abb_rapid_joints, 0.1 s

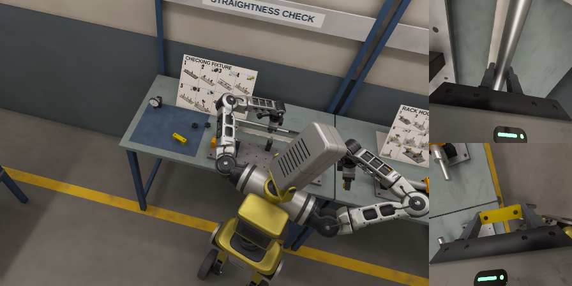R joints 140 50 -113 127 -67 102 -37, 327 -241 214, 9 -32 -94, -96 -27 0, 80. L joints 110 33 -120 88 -84 68 -21, 539 192 58, 20 6 -98, 93 29 21, 25. Torso joints 370. Base. Camera -634 -30 1348, 56 26 -79, 52 -85 8
T_ROB_R: MoveAbsJ [139.9,49.9,-112.6,126.5,-67.0,102.4,-37.5], vmax, fine, tool0;
T_ROB_R: g_MoveTo 79.7;
T_ROB_L: MoveAbsJ [110.0,33.4,-119.9,88.3,-83.7,67.9,-21.1], vmax, fine, tool0;
T_ROB_L: g_MoveTo 24.8;
Set_torso [370.2];
Set_base [0.0,0.0,0.0];

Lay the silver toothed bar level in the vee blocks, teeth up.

T_ROB_R: MoveAbsJ [140.1,50.1,-112.6,126.9,-67.0,102.4,-37.3], vmax, fine, tool0;
T_ROB_R: g_MoveTo 69.5;
T_ROB_L: MoveAbsJ [110.8,33.7,-119.6,89.0,-83.6,68.4,-20.8], vmax, fine, tool0;
T_ROB_L: g_MoveTo 0.0;
Set_base [-0.1,0.0,0.0];
